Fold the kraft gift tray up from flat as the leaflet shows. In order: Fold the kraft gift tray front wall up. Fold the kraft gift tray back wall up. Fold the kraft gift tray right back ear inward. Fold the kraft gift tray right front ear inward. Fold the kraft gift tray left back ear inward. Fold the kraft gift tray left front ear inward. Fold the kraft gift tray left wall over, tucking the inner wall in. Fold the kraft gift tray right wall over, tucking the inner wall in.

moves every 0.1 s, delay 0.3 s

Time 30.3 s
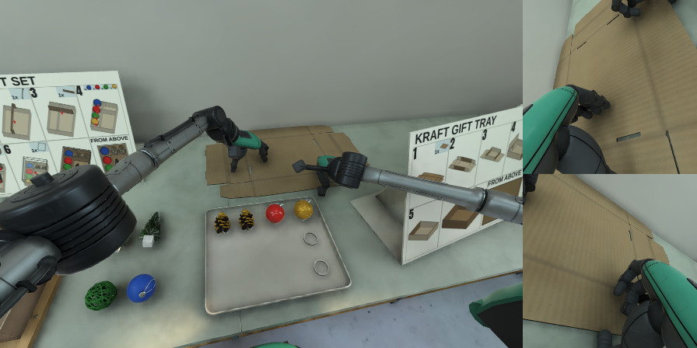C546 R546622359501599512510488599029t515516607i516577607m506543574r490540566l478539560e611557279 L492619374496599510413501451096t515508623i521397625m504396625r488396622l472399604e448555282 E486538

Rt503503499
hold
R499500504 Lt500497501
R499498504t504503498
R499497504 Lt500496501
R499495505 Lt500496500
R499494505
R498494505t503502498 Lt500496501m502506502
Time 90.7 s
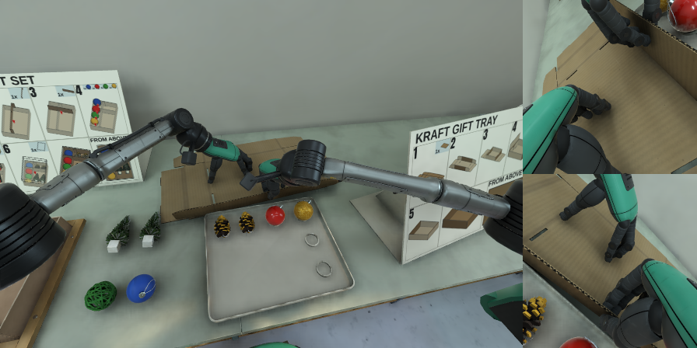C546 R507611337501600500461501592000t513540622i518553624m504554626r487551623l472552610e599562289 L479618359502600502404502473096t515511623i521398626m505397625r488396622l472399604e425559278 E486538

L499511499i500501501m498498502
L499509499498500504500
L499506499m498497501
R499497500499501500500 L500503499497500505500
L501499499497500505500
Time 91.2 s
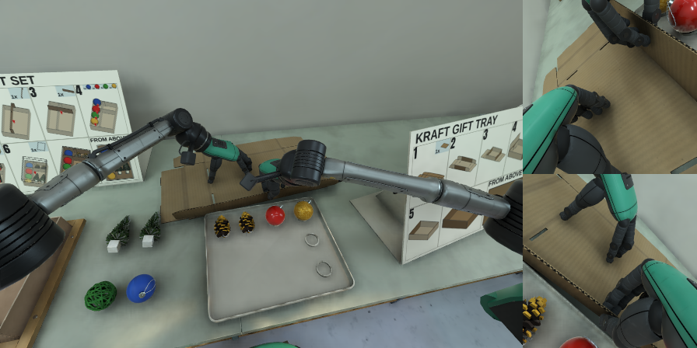C546 R507611337501600500461501592000t514540622i518553624m504554626r487552623l472552610e599562289 L478618358502600502404502473096t515510624i521397625m504397626r488396622l472399604e425559277 E486538

R499498500500501500500 L501497499497499504500t501501500
R500498500500502500500 L501496500498499503500
R501499501 L500497500
R502500501t506525488r500499500 Lm501501499
R502501502500502499500 L500499499
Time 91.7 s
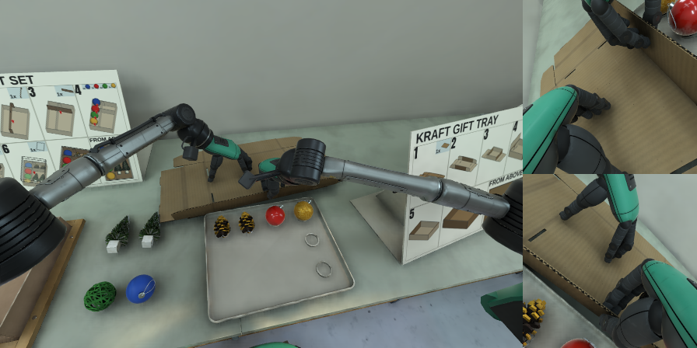C546 R507610337500600499463501593000t514540622i518553624m504554626r487551622l472552610e598562289 L478616358497600498404497472096t515509624i521398625m502394626r488396622l472399604e426557278 E486538

R502501502500503500500 L501500499m501502499
R502500502500503500500
R503499503500503500500 L501501499
R503499503500503500500 L502501499
R503500504499503499500 L502501500
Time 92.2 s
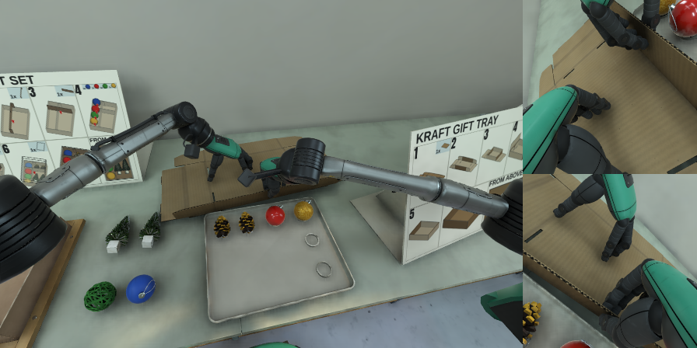C546 R508610338500600500466500594000t514540622i518553624m504554626r487552623l472552610e598562289 L479616358497600498404496472096t515510624i521398625m503396625r488396622l472399604e426557278 E486538

R502501503499503499500 L502500501
R501500503500503500500 L502500501
L501500500
R501500500
hold
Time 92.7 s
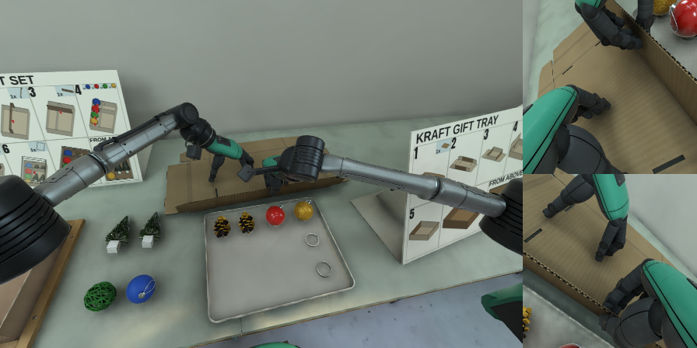C546 R509610340501600499471501596000t514540622i518553624m504554626r487552623l472552610e598563290 L480617358496600498404496472096t515510624i521398625m504397625r488396622l472399604e427557278 E486538

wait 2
L500502500
L500507500
L500510499
Rt507525487r500499500 L499512499m500499501
Lm500498501
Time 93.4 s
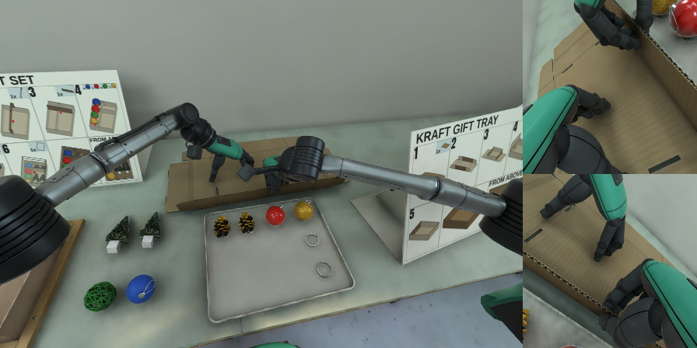C546 R509610340501600500472501596000t514540622i518553624m504554626r487552623l472552610e598563290 L480617358497600498404496472096t515510624i521398625m504397625r488396622l472399604e428557278 E486538

hold
hold
Lm499497502
hold
L500510498i500498499
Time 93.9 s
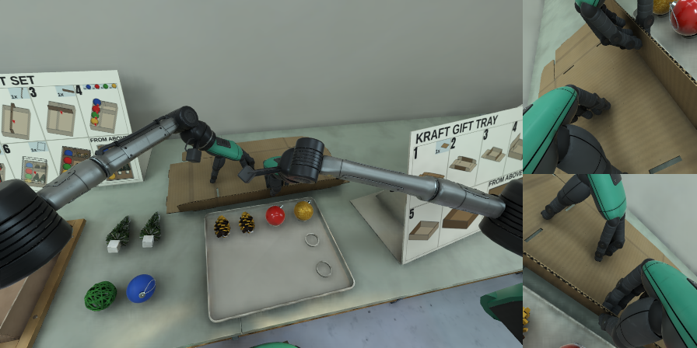C546 R509611340501600500472501596000t515540622i518553624m504555626r486553624l472552610e598563290 L480618358499600499404499472096t515510624i521398625m505398624r488396622l472399604e427558278 E486538

Lm499496502
hold
Ri502484493 Li500497499m499495502
hold
Ri499487494 Lm498494501
Ri493493497 L499511499
R498497501t502525487i494491496r501498498 Lm498492500
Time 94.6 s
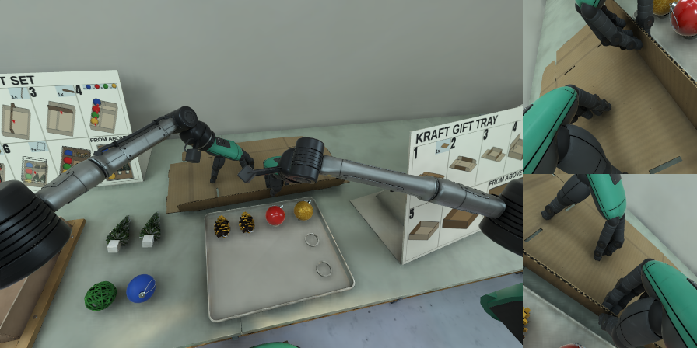C546 R509611340501600500472501596000t516540622i521553624m504554626r486553624l472552610e598563290 L480618358500600500404500472095t515510624i521400626m505398626r488396622l472399604e427559278 E486538

R499496503t502516493i498492497m500499499r501498499 Lm498492500
R500496506500502501500t502503499i502496499m500499499r500499500 Lm498492500
R500495508t501498501i502499500m500500499r500500501l500501500 Lm497492500
R499494508500502500500t501498500i501501500m500501500r500501500l500502500
R499496509500502500500t501501499i501501499m500501500r500501500l500501500 Lm499496501
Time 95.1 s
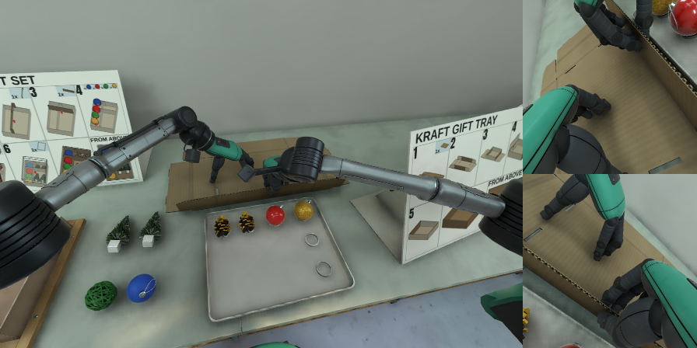C546 R509610341501600500472501596000t517541622i523555625m504555626r487554623l472552610e598563290 L480618359500600500404500473096t515510624i521399626m505397625r488396622l472399604e427559278 E486538

R500498511t501502499i501501500l500501500 Lm499497501
R501499513500501500500t501501498i502504500m500504500r500504500l500504500 Lm500498501
R501500513t499494499i500511500m500512500r501510499l500515500 Lm501500501
R501501512t498499499i498506500m500507500l500508500 L501511499m502501501
R501501511t497496500i498508501m500508500r501513499l500509500 Lm502502501
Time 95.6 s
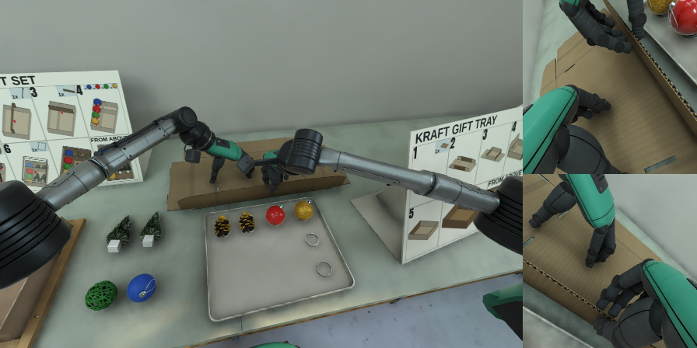C546 R509608345500600500475500597008t518532624i525555625m504556625r486554624l472554610e596563292 L480618359500600500404500472096t515510624i521399626m502391625r488396622l472399604e427559279 E486538

R502501512t496499500i497505501r500507499l500506499 Lm502503502
R503502512t496494500i498510500m500509500r500509499l501510500 L500510498i500497499m502504502
R503503512t496500499i498504500m500503500r500502499l500506500 Li500496499m502504502
R503503513t496497499i499508500m500507500r500507500l500508500 L500511498m502505502
R502504513t497501499i499504500m500504500r500504500 Li500499500m503506502
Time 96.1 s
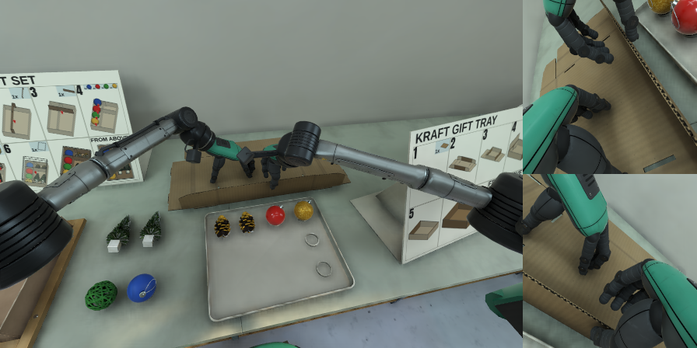C546 R509608350500600500475500597033t517519625i523567626m504568625r487569622l472568609e595562293 L480618359500600500404500472096t515510624i521399626m503392625r488396622l472399604e428559279 E486538

R503504513t497501499i499506500m500506500r500505500l500506500
R504505512t497504500r500503500 Lm503507502
R503506512t497507500i500502500 L499511497
R503508511t497509500 Lm503508502
R503509509t498512500
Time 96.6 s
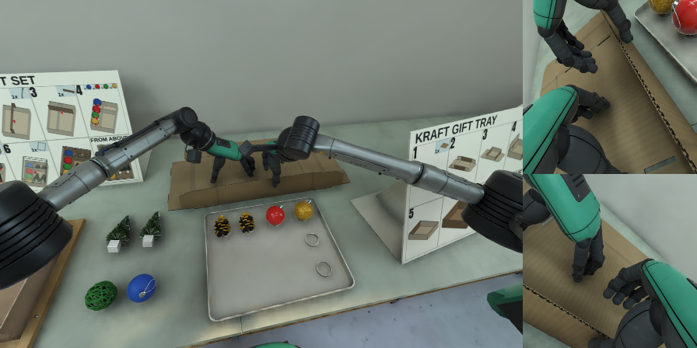C546 R509609355500600500476500597054t515508624i521576625m504577625r487577622l472579609e593563294 L480618359500600500404500472096t515510624i521398625m503393625r488396622l472399604e428559279 E486538

R503508508t498513500 L499512497m503509503
R503507506t497513500
R503506505t497512499 Lm504510503
Rt497512499
Lm504511502
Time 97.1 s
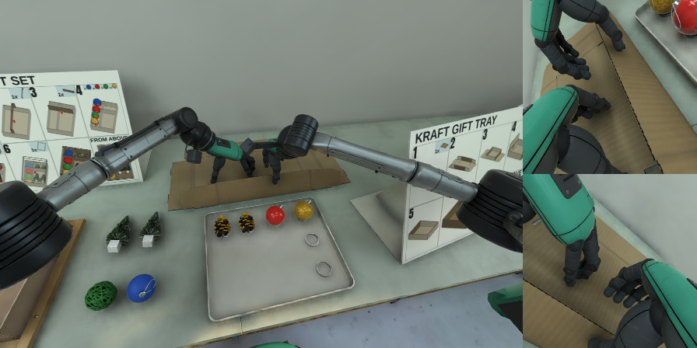C546 R509611359499600500476500597052t515510624i521577625m504578625r487578622l472580610e592563295 L480618359500600501404500471096t515510624i521398625m503394625r488396622l472399604e427559278 E486538

hold
Rt497511499 L498512497m504511502
Lm504511503
Lm504512503
hold
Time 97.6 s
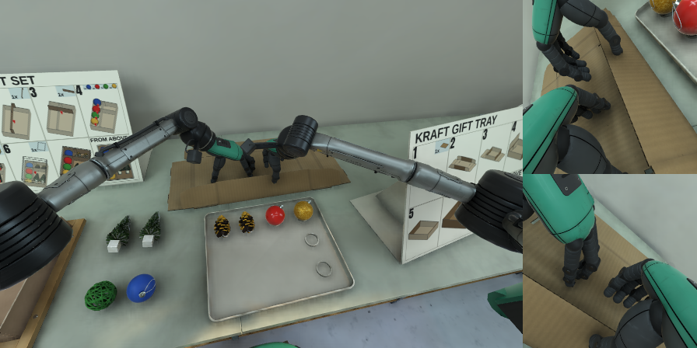C546 R509611359499600500476500597049t515513624i521577625m504578625r487578622l472580610e592563295 L480618359500600501404501471096t515510624i521398625m503394625r488396622l472399604e427559278 E486538

Lm504513502
hold
R502503502
R502501500 Lm504513502
R503499498500500499500 Lm504513502
R504498495 Lm504514502
R504498493500501499500t499506499
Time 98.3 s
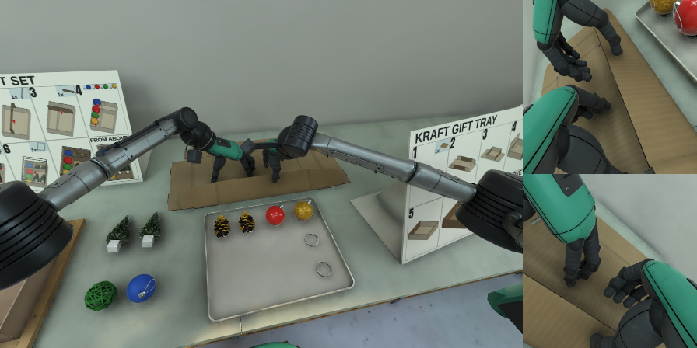C546 R509611359499600500476500597047t514516624i521577625m504578625r487578622l472580610e592563295 L480618359500600501404501471096t515510624i521398625m504395625r488396622l472399604e427559278 E486538

R503498492
R504499490t500503500
R505500490t500502500 Lm503514503
R505501491t501500500
R504502491t501499500
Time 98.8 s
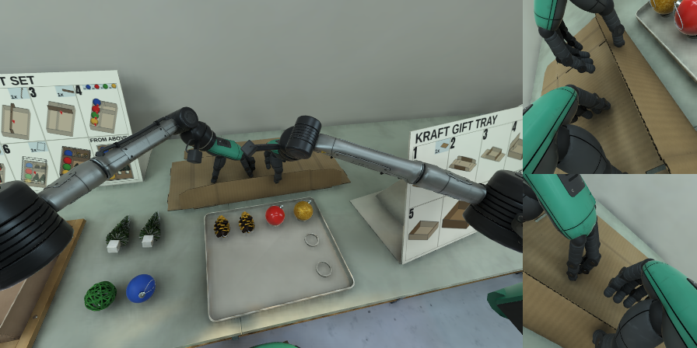C546 R511609354500600501476500597043t513520624i521577625m504578625r487578622l472580610e594562293 L480618359500600501404501471096t515510624i521398625m504395625r488396622l472399604e427559278 E486538

R503502490t501498500
R502502490t500498500 Lm503515502
R502503491t500498500
R502504493
R500503495t501498501
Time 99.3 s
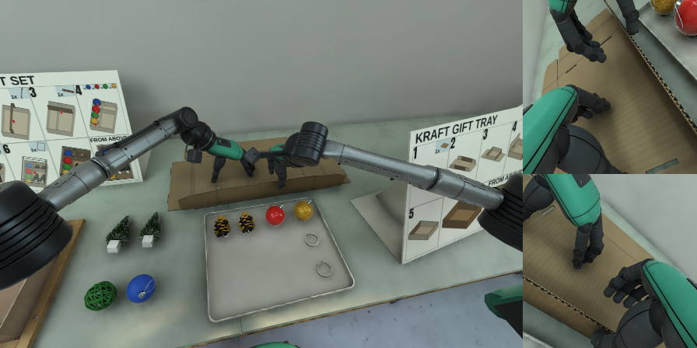C546 R512608349500600500476500597045t514517624i521577625m504578625r487578622l472580610e597561291 L480618359500600501404501471096t515510624i521398625m504395625r488396622l472399604e427559278 E486538

Lm503515502
R500501500t501500500
hold
hold
R499500500t500501500
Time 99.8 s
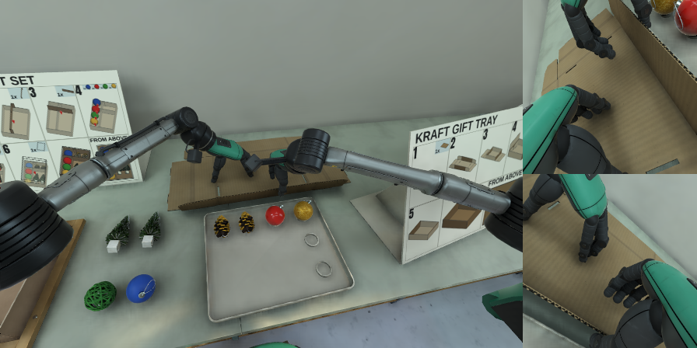C546 R513610346501600500476500597048t515515625i521577625m504578625r487578622l472580610e599561290 L481618359501600501404501471096t515510624i521398625m504396625r488396622l472399604e427559278 E486538

hold
hold
Lm503516502
hold
hold
R499501502
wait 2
R500500502501500500500
R500499504502500500500
R500496506504500501500 Lm502516503
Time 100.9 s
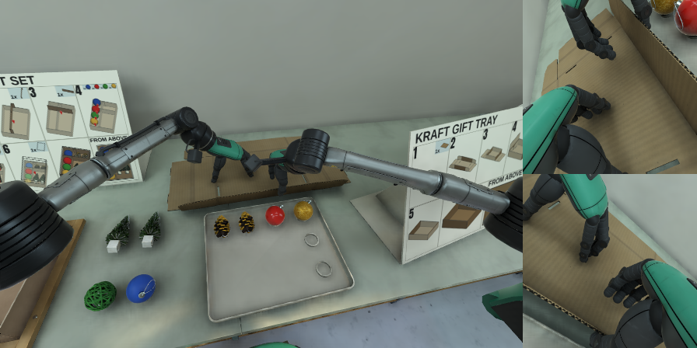C546 R513610346501600500476500597047t515516624i521577625m504578625r487578622l472580610e599562290 L481618359500600501404501471096t515510624i521398625m504396625r488396622l472399604e427559278 E486538

R499494508505500501500t499501500
R498495511503500501500
R498497514
R497498516t499503500
R496499516t499504499 Lm503516502
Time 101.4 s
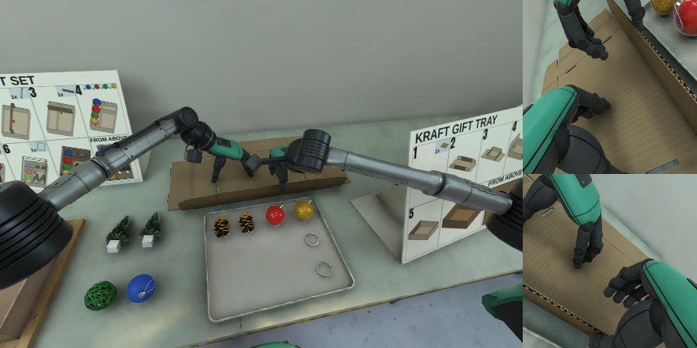C546 R512608349499600506476494597049t515514625i521577625m504578625r487578622l472580610e599561290 L481618359501600501404501472096t515510624i521398625m504396626r488396622l472399604e427559278 E486538

R496502516t499506499
R496504515t499507499
R496506514t500509499
R496508513501500500500t500510499 Lm503515501
R497510512t500511499
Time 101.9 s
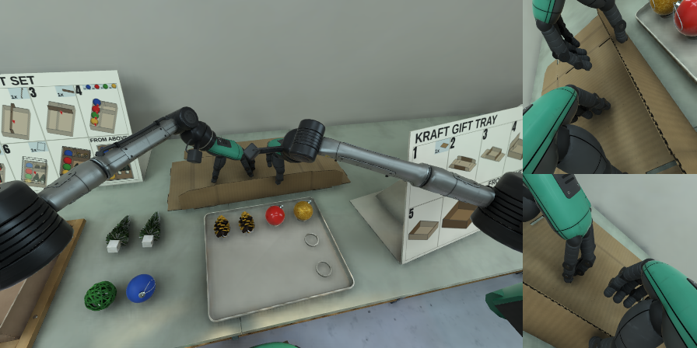C546 R511608357499600506476494597052t514511624i521577625m504578625r487578622l472580610e595562293 L481618359501600501404501472096t515510624i521398625m504396626r488396622l472399604e427559278 E486538

R498513511t501511499
R498514509t501512499
R499516508t502515500
R499517507t503518500 Lm503513502
R500518506t504521500 L497514499
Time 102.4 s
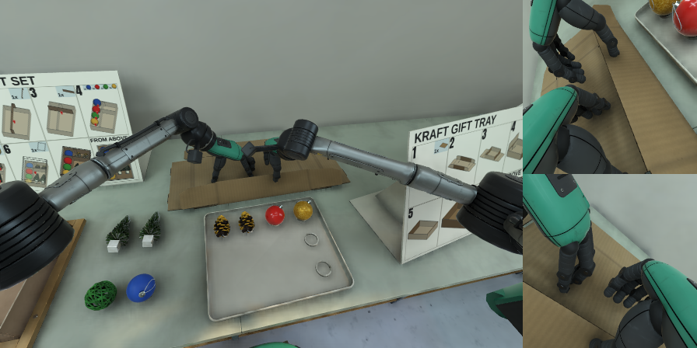C546 R509611362499600506476493597054t513508624i521577625m504578625r487578622l472580610e591564295 L480618359500600501404500472096t515510624i521398625m504398625r488396622l472399604e427559279 E486538

Rt505523499 Lm503512502
Rt506525499
Rt506526499 Lm503510503
Rt507528498
Rt507529498 Lm502509503
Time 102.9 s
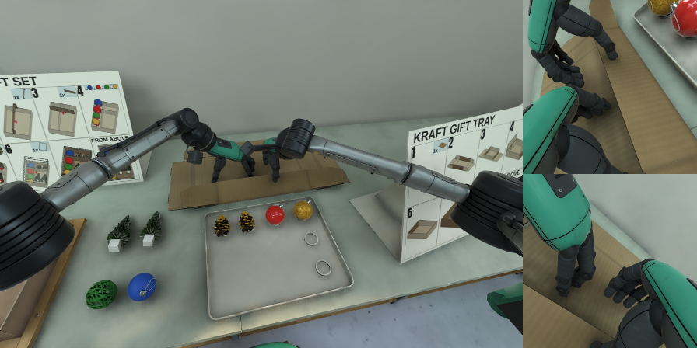C546 R510613363500600505479495598055t512508624i521577625m504578625r487578622l472580610e589564294 L482618360500600501403500474096t515510624i521398625m504399625r488396622l472399604e427560282 E486538

R500513505t508530497
R500510506t508531497 Lm502508502
R500509506t509532496
R500508506 Lm502507502
R499507506t508531495 L497514499m503506502
R499507506t508531494 Lm503505502
Lm504504502
